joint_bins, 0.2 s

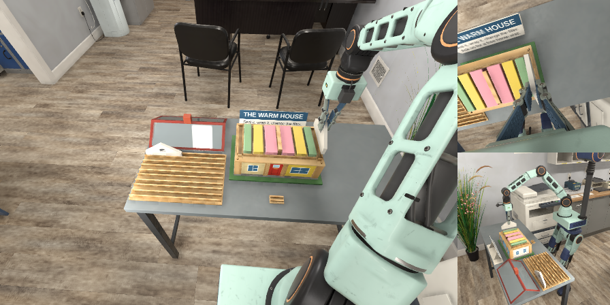R joints 33 39 27 85 -19 60 -3, 566 -149 206, 0 0 -100, 1 -100 0, 11. Torso joints 406. Base. Camera -4 141 730, 63 5 -78, 7 -100 0

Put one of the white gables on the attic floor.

128 129 127 129 127 126 128 0 128 128 128 128
